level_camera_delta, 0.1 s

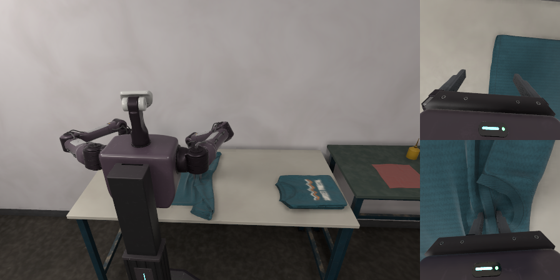R -109 1100 1426, 3 100 -1, 100 -3 -7, 29. L -524 981 1531, 3 93 37, 100 0 -9, 110. Base. Camera 1123, -1 50 87, 100 3 0

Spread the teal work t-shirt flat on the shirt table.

R500500500500500500501 L500500500500500500500
